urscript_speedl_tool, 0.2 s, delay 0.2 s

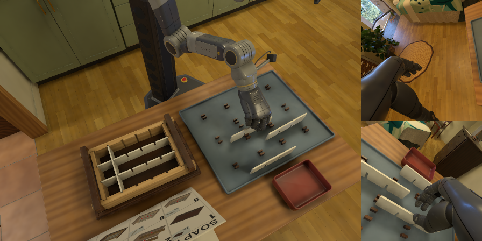R 212 674 387, 4 100 -7, 44 -8 -90, 11, tips 15 34 125, 23 60 125, 6 60 125, -10 40 66, -21 39 60. L 393 493 788, 0 100 0, -83 0 55, 96, tips 15 12 123, 21 -106 124, 4 -106 125, -13 -107 122, -28 -104 102. Base. Camera 759, -4 86 51, 100 5 0

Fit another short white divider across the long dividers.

speedl(in_tool([0.002, -0.003, 0.001, 0.00, 0.00, 0.00]), a=5) # right
rq_move(225) # right
set_thumb([0.000, 0.000, 0.000]) # right
set_index([0.000, 0.000, 0.000]) # right
set_middle([0.000, 0.000, 0.000]) # right
set_ring([0.000, 0.000, 0.000]) # right
set_little([0.000, 0.000, 0.000]) # right
speedl(in_tool([0.000, 0.000, 0.000, 0.00, 0.00, 0.00]), a=5) # left
rq_move(0) # left
set_thumb([0.000, 0.000, 0.000]) # left
set_index([0.000, 0.000, 0.000]) # left
set_middle([0.000, 0.000, 0.000]) # left
set_ring([0.000, 0.000, 0.000]) # left
set_little([0.000, 0.000, 0.000]) # left
set_base([0.000, 0.000, 0.00])
